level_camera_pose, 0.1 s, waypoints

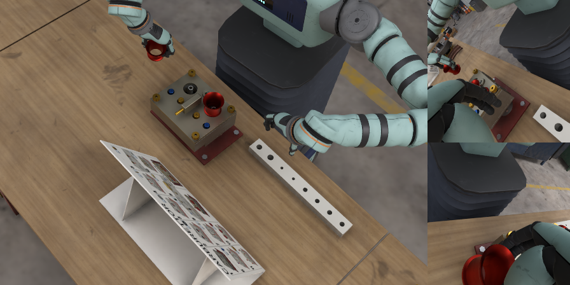R -85 1166 971, -19 96 20, 96 22 -18, 37, tips 12 15 104, 17 65 105, 3 64 105. L 232 1141 686, 0 100 -1, 54 -1 -84, 72, tips 12 3 104, 18 -82 105, 3 -81 105. Base. Camera 2143, 5 86 50, 100 -6 0
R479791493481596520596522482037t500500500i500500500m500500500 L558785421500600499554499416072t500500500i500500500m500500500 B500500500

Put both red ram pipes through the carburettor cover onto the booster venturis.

R481791490481596518596522482023t502510498i500494500m500497499 L558785422
